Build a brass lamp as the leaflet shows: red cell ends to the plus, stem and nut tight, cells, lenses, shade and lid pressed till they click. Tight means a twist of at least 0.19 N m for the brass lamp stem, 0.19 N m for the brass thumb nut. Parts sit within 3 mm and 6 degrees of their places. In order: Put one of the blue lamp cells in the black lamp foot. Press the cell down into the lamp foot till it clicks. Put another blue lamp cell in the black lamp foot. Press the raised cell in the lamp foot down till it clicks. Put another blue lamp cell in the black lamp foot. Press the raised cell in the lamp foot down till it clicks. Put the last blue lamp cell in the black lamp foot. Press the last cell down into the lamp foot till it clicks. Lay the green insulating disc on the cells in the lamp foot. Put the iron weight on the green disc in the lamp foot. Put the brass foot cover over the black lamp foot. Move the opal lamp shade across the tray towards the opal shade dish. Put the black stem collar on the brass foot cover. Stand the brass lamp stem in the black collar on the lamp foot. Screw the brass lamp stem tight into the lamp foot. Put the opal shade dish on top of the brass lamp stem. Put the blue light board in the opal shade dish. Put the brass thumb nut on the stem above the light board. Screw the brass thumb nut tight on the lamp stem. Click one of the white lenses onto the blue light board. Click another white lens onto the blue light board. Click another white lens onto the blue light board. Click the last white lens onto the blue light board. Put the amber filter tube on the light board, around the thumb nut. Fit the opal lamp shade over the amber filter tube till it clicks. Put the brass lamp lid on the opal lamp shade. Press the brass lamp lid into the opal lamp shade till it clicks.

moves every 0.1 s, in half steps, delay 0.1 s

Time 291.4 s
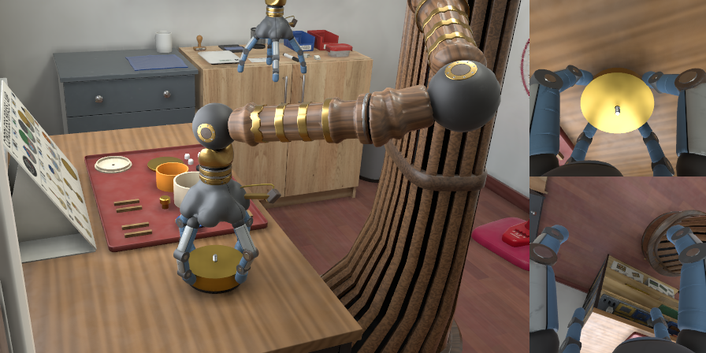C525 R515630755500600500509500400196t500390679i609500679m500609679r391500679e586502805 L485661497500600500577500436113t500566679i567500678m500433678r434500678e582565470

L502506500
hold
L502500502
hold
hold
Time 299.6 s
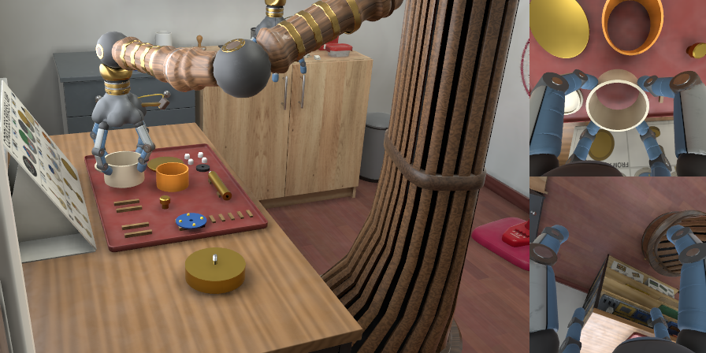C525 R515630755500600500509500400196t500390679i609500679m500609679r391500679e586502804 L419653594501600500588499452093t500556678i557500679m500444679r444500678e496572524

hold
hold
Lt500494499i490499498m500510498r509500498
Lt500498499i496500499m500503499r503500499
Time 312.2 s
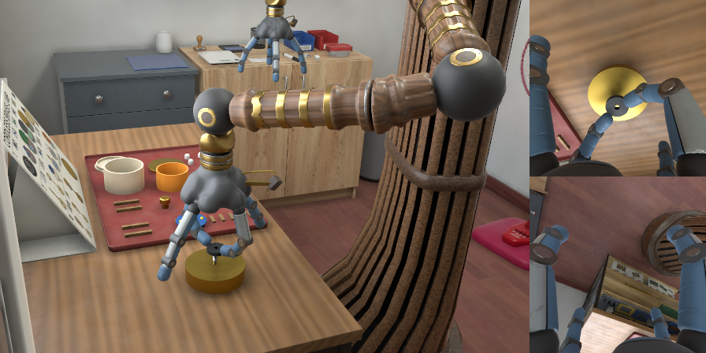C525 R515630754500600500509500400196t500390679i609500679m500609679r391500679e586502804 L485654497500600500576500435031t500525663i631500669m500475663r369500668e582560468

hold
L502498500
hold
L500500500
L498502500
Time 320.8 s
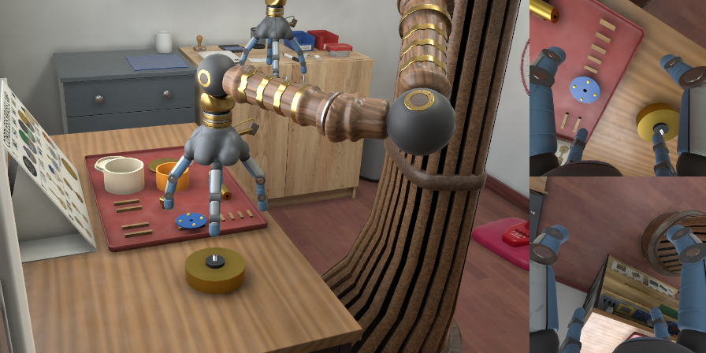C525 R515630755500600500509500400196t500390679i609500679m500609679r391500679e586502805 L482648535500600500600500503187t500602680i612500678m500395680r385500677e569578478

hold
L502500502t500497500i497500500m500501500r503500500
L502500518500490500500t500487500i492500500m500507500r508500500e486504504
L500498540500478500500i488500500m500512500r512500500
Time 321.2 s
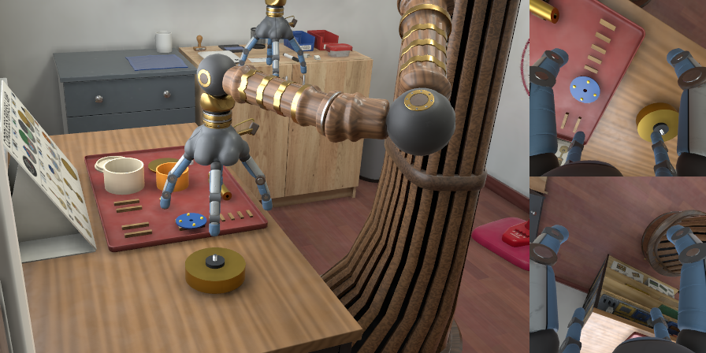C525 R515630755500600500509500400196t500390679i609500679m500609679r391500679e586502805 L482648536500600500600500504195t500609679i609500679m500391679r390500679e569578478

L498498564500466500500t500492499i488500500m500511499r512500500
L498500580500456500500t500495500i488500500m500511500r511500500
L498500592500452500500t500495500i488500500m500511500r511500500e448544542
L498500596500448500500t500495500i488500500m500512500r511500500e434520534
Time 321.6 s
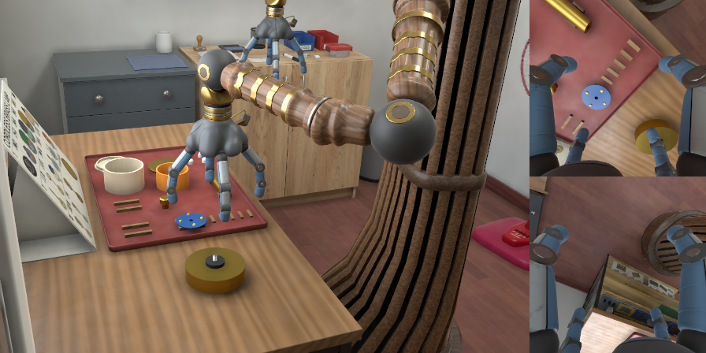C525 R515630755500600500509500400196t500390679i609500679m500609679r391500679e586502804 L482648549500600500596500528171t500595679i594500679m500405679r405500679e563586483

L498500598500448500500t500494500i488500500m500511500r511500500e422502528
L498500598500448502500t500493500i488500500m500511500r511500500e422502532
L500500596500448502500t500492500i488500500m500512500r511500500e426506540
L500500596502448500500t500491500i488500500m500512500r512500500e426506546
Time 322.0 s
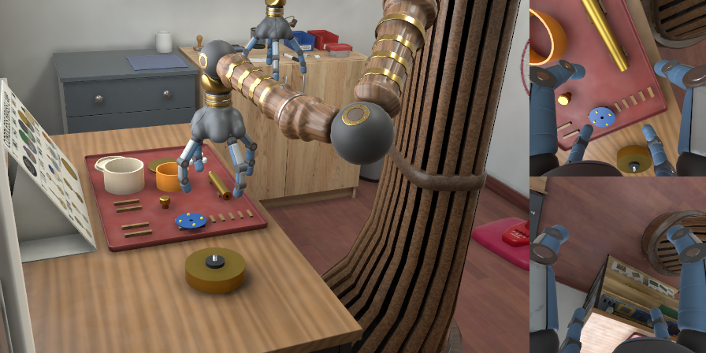C525 R515630755500600500509500400196t500390679i609500679m500609679r391500679e586502804 L481649571500600499577500564149t500587679i579500679m500419679r419500679e547589491

L498506592502450500500t500491500i488500500m500512500r512500500e426498544
L498514584502454502500t500491500i488500500m500512500r512500500e440510548
L500522558502468502500t500491500i488500500m500512500r512500500e470522540
L502528530502486500500t500491500i488500500m500512500r512500500
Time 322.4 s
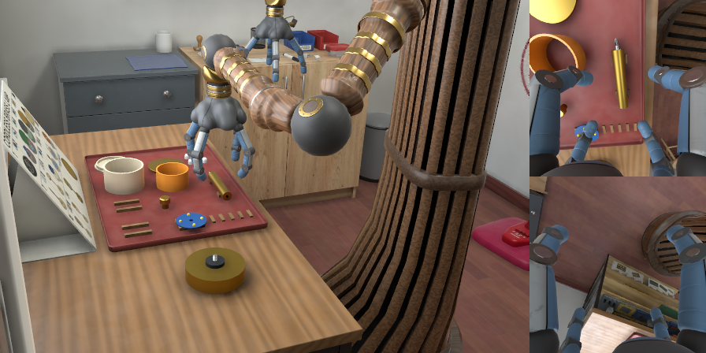C525 R515630755500600500509500400196t500390679i609500679m500609679r391500679e586502804 L480650591500600499547501588122t500576679i564500679m500434679r434500679e531590501

L502522508t500489500i488500500m500512500r512500500
L504508500502500502500t500488500i488500500m500512500r513500500
Lt500488500i488500500m500512500r513500500
L502498498t500487500i489500500m500512500r513500500
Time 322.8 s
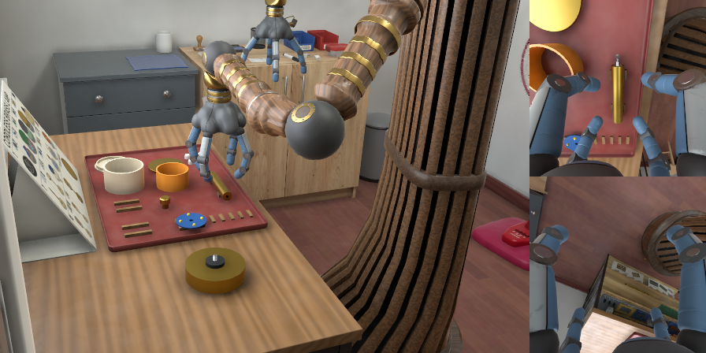C525 R515630755500600500509500400196t500390679i609500679m500609679r391500679e586502804 L480655595500600500541500591094t500562679i549500679m500449679r448500679e530594505

L500500498500500500500t500487500i495500500m500506500r506500500
Lt500487500i497500500m500505500r505500500
Lt500498499i497500499m500504499r504500499
Lt500493497i487500495m500514495r513500495
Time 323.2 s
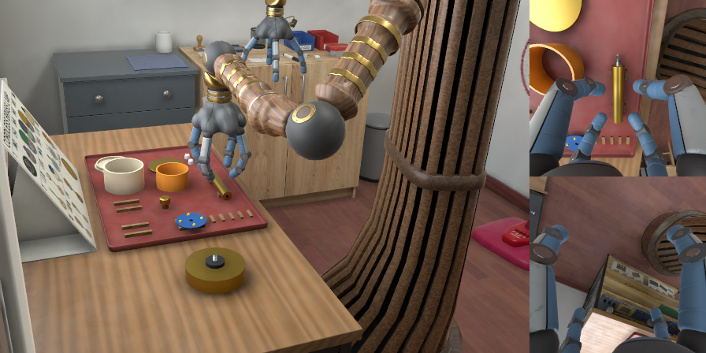C525 R515630755500600500509500400196t500390679i609500679m500609679r391500679e586502804 L480655595500600500541500591067t500545679i540500679m500459679r459500679e530594505

Lt500495500i499500500m500501500r501500500
Lt500494499i495500498m500506498r506500498
Lt500489496i488500495m500513495r513500495
Lt500500501i502500502m500498502r498500502
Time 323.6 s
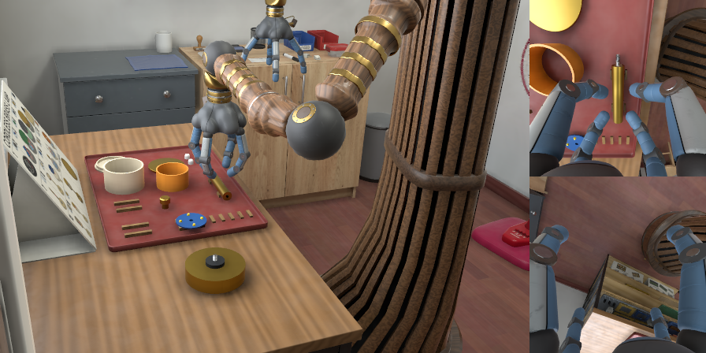C525 R515630755500600500509500400196t500390679i609500679m500609679r391500679e586502804 L480655595500600500541500591054t500539678i534500677m500466677r466500677e530594505

Lt500500502i505500503m500494503r494500503
Lt500504503i508500504m500492504r492500504
Lt500499499i498500499m500502499r502500499
Lt500499500i501500500m500499500r499500500
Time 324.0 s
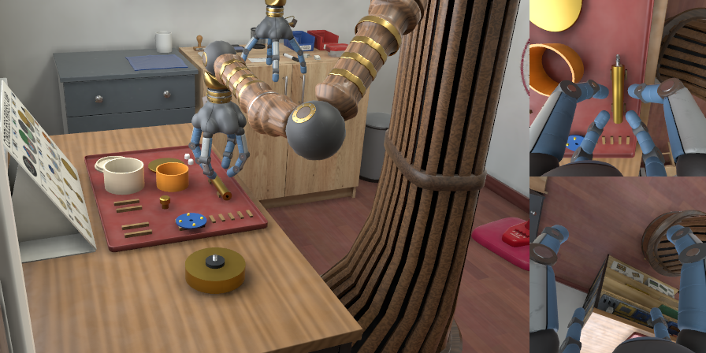C525 R515630755500600500509500400196t500390679i609500679m500609679r391500679e586502804 L480655595500600500541500591050t500536678i533500678m500467678r467500678e530594505

Lt500498500i498500500m500502500r502500500
Lt500496499i495500498m500505498r505500498
Lt500493497i489500496m500511496r511500496
Lt500501501i503500501m500497501r497500501
Lt500503502
Lr492500503
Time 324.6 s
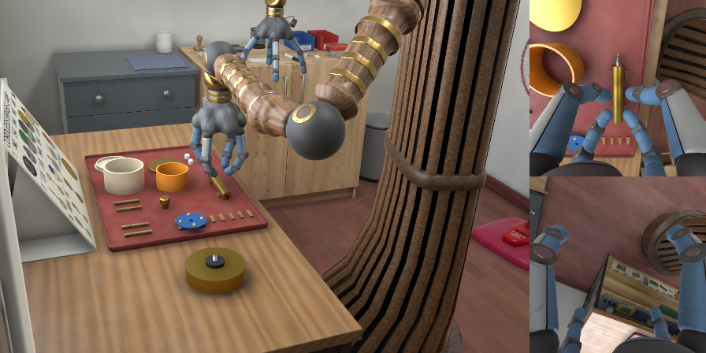C525 R515630755500600500509500400196t500390679i609500679m500609679r391500679e586502804 L480655595500600500541500591039t500532677i528500676m500473676r473500676e530594505

hold
L504498496
hold
L502500498
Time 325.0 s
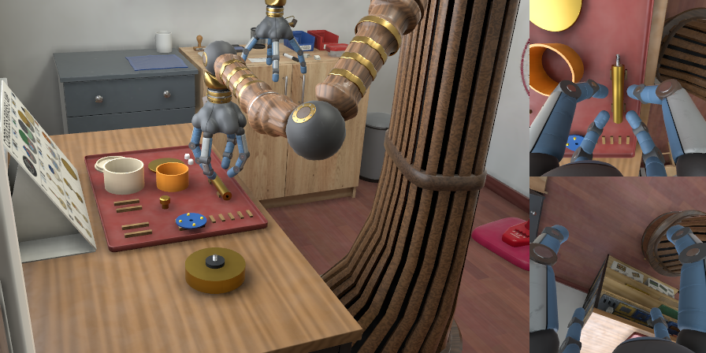C525 R515630755500600500509500400196t500390679i609500679m500609679r391500679e586502804 L480655595500600500541500591050t500535679i535500678m500465679r465500679e530594504

hold
hold
L504512498
L504526498
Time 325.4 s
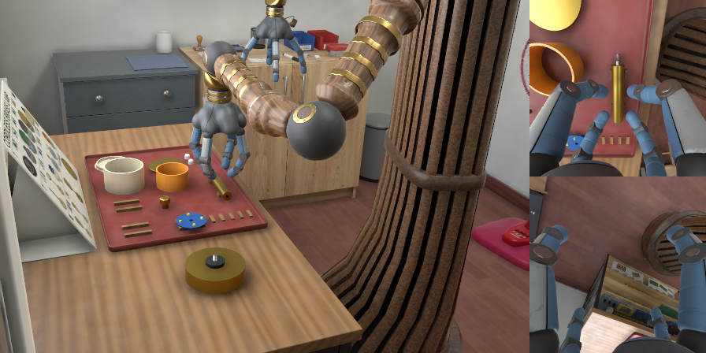C525 R515630755500600500509500400196t500390679i609500679m500609679r391500679e586502804 L480655595500600500541500591050t500535679i535500678m500465679r465500679e530594504

L504536498
L502538498
L502532498
L502524498e502502500
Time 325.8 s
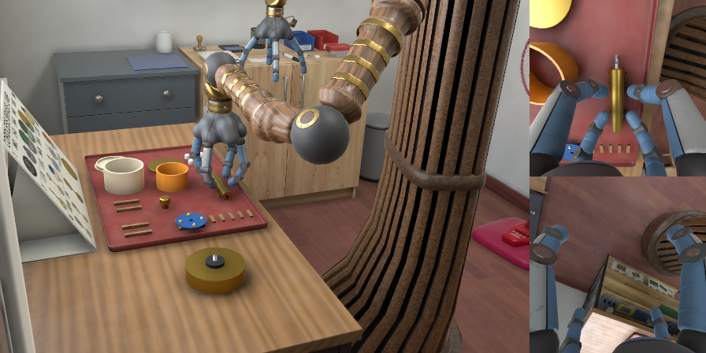C525 R515630755500600500509500400196t500390679i609500679m500609679r391500679e586502804 L480662595500600500541500591050t500535679i535500678m500465679r465500679e533596505

L502512498
L502504498
Lt500495500i495500500m500505500r505500500
Lt500489500i490500500m500511500r511500500
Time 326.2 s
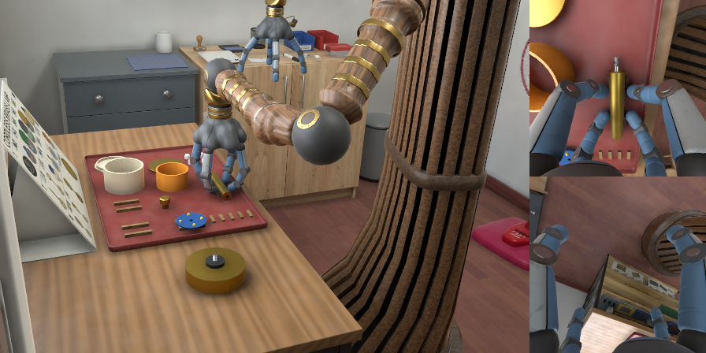C525 R515630755500600500509500400196t500390679i609500679m500609679r391500679e586502804 L480665595500600500541500591050t500535679i535500678m500465679r465500679e533596505

Lt500488500i489500500m500512500r512500500
Lt500488500i488500500m500512500r512500500
Lt500497498i495500497m500506497r504500497
L502506498t500491494i487501492m500515491r512499492
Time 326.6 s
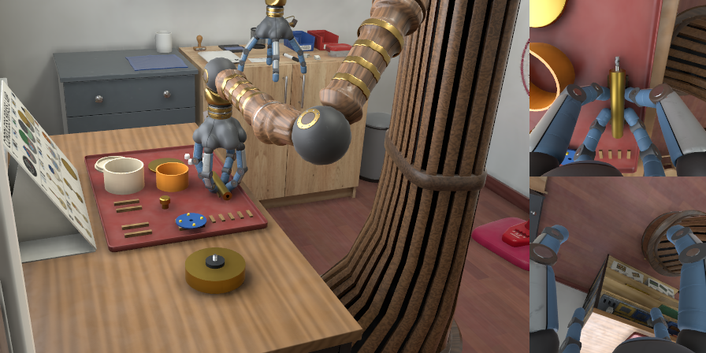C525 R515630755500600500509500400196t500390679i609500679m500609679r391500679e586502804 L480664595500600500541500591035t500527681i528499681m500472681r473500681e533596505

L502494498t500486490i478501486m500523486r520499487
L502472498t500485491i478503487r522498487
L502446496504500502500i480505489m496519489r519496489
L504426492508502502500t500487493i481507490m495518490r517495491e502480480
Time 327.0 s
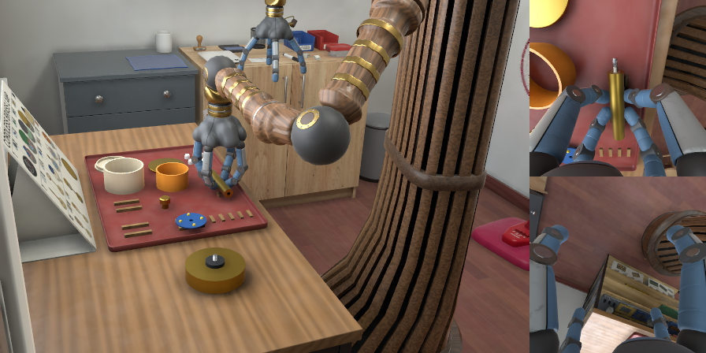C525 R515630755500600500509500400196t500390679i609500679m500609679r391500679e586502804 L480662595500600500541500591029t500524677i525496677m503476677r476503677e533596505

L504418482516502504500r517494491e524478464
L504420466526500508500e562484448
L504432448532500510500i481509489m494518490r517493491e590474428
L506448432534502512500e604448412
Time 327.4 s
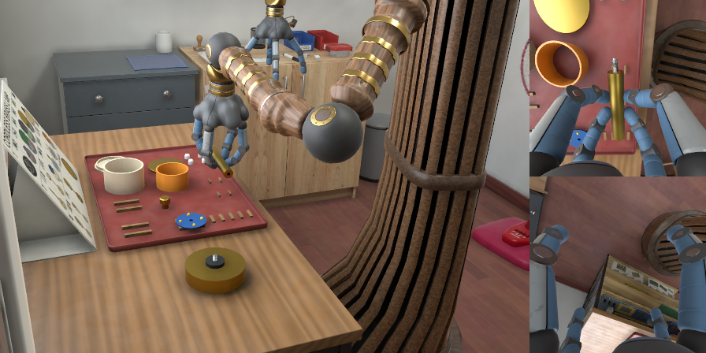C525 R515630755500600500509500400196t500390679i609500679m500609679r391500679e586502804 L480645592496599512542491590029t500524677i525496677m503476677r477503677e540592497

L506464420534502510500i483512491m491515492r514490492e610422406
L506478414536500510500i483513491m490515492r514489492e618412414
L506486410536500510500i483514491r514488492e630446444
L506490408536500510500i483515491m489515492r514487492e636492478
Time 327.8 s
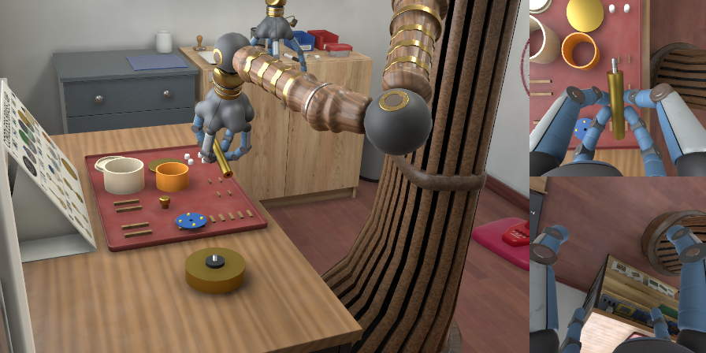C525 R515630755500600500509500400196t500390679i609500679m500609679r391500679e586502804 L481637577488592537544472585026t500524677i523495676m505478676r478505676e564577478

L506494410536502510500i483516490e626514500
L504494410534502512500
L504494410534500512500t501487493i483517490m487515492r515485492
L506496412534500510500
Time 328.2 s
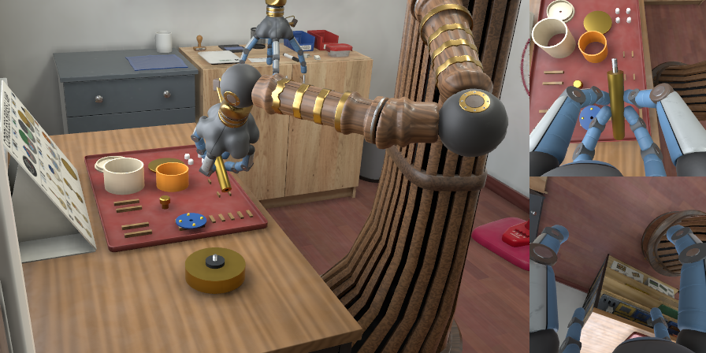C525 R515630755500600500509500400196t500390679i609500679m500609679r391500679e586502805 L482634558481578560548454575026t500524677i523495676m505478676r478504676e592578477

L506496414532500510500
L506496414532500512500t501487493m486515491r515484491
L506496414532502512500
L506496416532502510500
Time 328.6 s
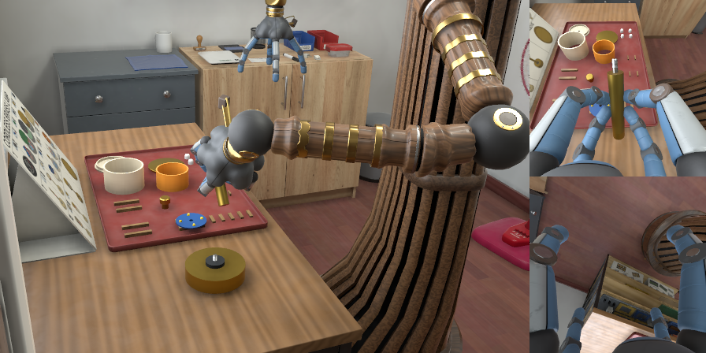C525 R515630755500600500509500400196t500390679i609500679m500609679r391500679e586502805 L483633539474558577553441561026t500524677i523495676m504478676r478504676e605587484

L504496416534502510500t501487493m485516491e484526516
L504496416534502510500e474522510
L504498418532500512500t501487493m484516491e462530516
L504498418532500512500t501487493i484517491e452528514
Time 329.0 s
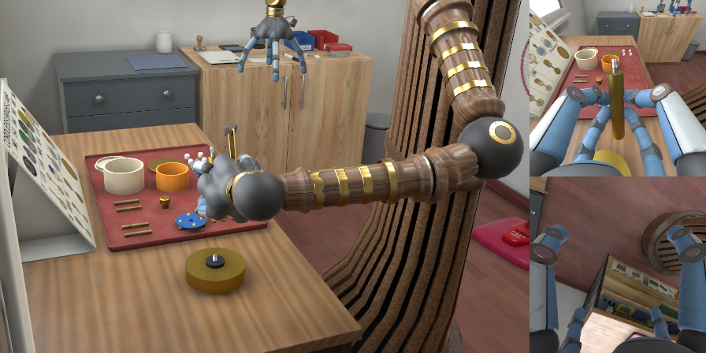C525 R515630755500600500509500400196t500390679i609500679m500609679r391500679e586502804 L484631520471533590559433544026t500524677i523495676m504478676r478504676e603593488

L504502420532502510500t501487493r516484491e440516504
L504508422532502510500t501487493e428506496
L502516438526502508500t501487493e430500498
L502526462514502504500t501487493e442498498
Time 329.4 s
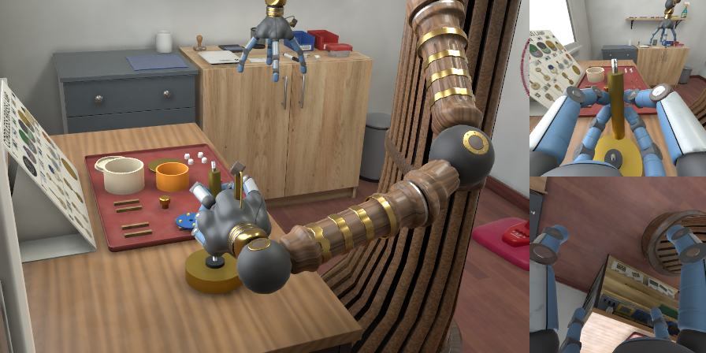C525 R515630755500600500509500400196t500390679i609500679m500609679r391500679e586502804 L485630501469507595566430527027t500524677i523495676m504478676r478504676e591597489

L502524486t502487493
L500512498t502487493
Lt502487493
Lt502487493r515484491
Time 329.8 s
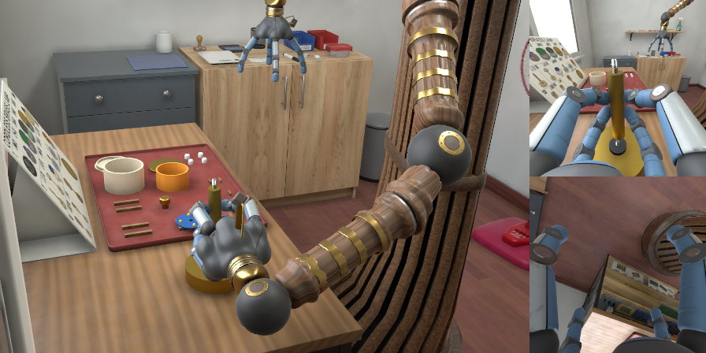C525 R515630754500600500509500400196t500390679i609500679m500609679r391500679e586502804 L485635495469499595568430522027t500524677i523495676m504478676r478504676e583597489

Lt502487493
Lt502487493
L502498502t502487492i483517490
L502498504t502487492
Lt502487492
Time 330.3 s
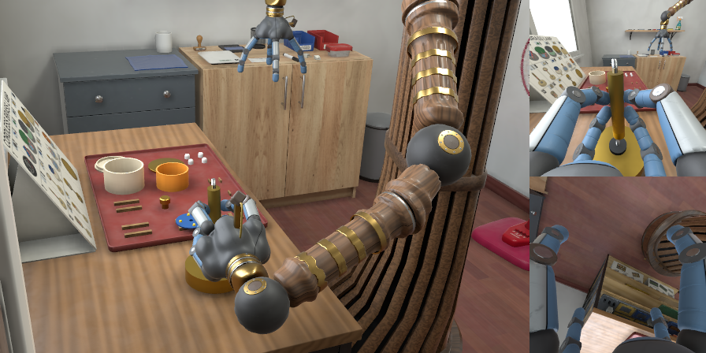C525 R515630754500600500509500400196t500390679i609500679m500609679r391500679e586502804 L485635496469500595567429522026t500524677i523495676m504478676r478504676e583597489

Lt502487493
Lt502487493
Lt502487493
Lt502487493
L502502500498500502500t502487493
L502504500496500504500t502487493
L502504502494500504500t502487493
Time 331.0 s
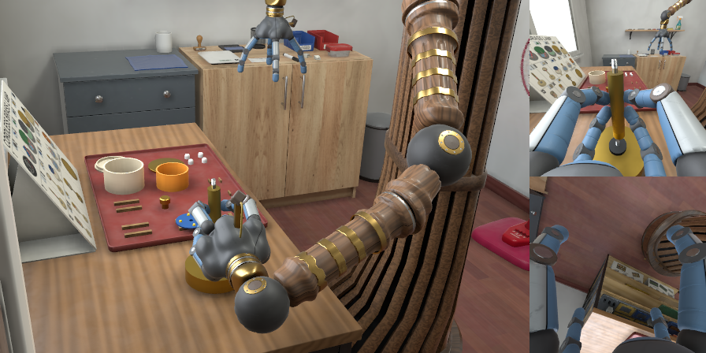C525 R515630755500600500509500400196t500390679i609500679m500609679r391500679e586502804 L485635496469501595568430522026t500524677i523495676m504478676r478504676e583597489

L502502502494500504500t502487493
L502504500t502487493
L502506500t502486493
L502508502t502486493
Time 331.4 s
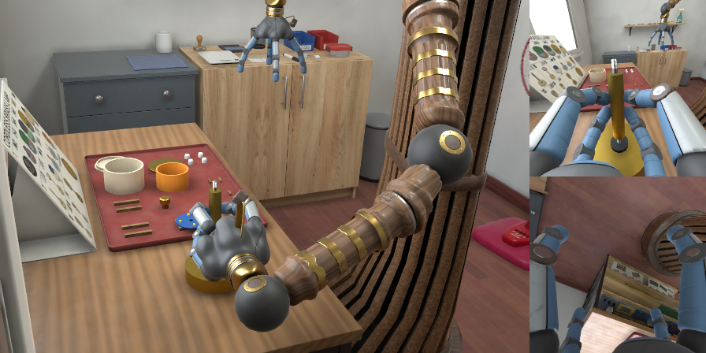C525 R515630755500600500509500400196t500390679i609500679m500609679r391500679e586502804 L485637496469503595569432525027t500524677i523495676m504478676r478504676e583597489

L502508502t502486493
L502506500t502486492
L502506500t502486492
L502506502t502486492
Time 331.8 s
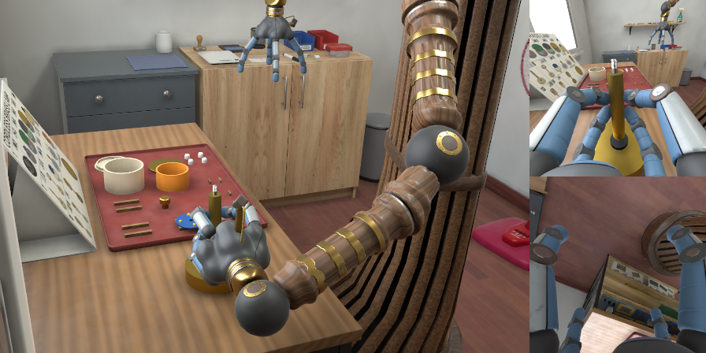C525 R515630755500600500509500400196t500390679i609500679m500609679r391500679e586502804 L485639496469503595569432525026t500524677i523495676m504477676r478504676e582598489

L500508502t502486492
L502508500t502486492
L502506500t502486492
Lt502486492
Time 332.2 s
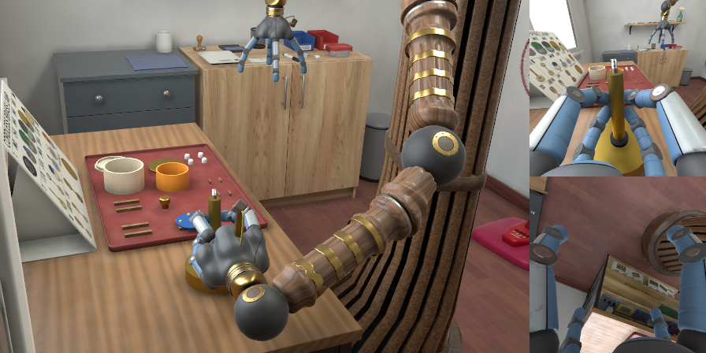C525 R515630755500600500509500400196t500390679i609500679m500609679r391500679e586502804 L485641496469503595569432525026t500524677i523495676m504477676r478504676e581598490

Lt502486492
Lt502486492
Lt502486492
L502498500500500500500t502486492
Lt502486492
Lt502486493
Lt502486493
Lt502486492
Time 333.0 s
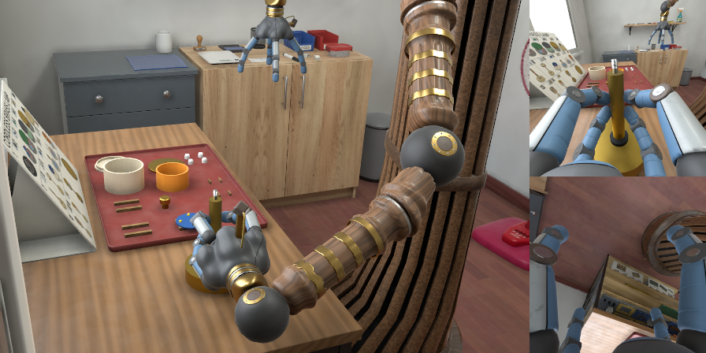C525 R515630755500600500509500400196t500390679i609500679m500609679r391500679e586502804 L485641495469503595570433524027t500524677i524494677m505477677r478504677e580598490

Lt502486492
Lt502486492
Lt502486492
Lt502487493i484514491m487516491r515487491
Lt501494497i492504497m496508497r507493497
Lt500501500i500501500m499500500r500500501
Li501501500m500499500r499500500
Lt500502500i502501500m499498500r498499500
Lt500502500i502501500m499498500r498499500
Lt500503500i503501500m499497500r496499500
Lt500510500i512504501m497488501r487497501
Lt500517500i516504501m496485501r481495501
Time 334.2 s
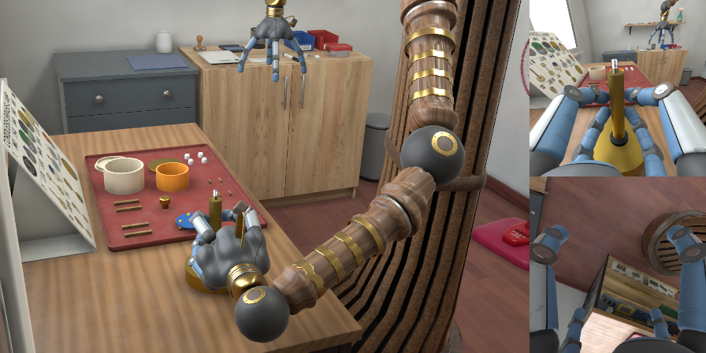C525 R515630755500600500509500400196t500390679i609500679m500609679r391500679e586502804 L485641495469503595570432525035t500528678i527495677m505474677r474504677e580598490

Lt500512501i512504502m497487502r486497502
Lt500505501m498493501r494498501
hold
hold
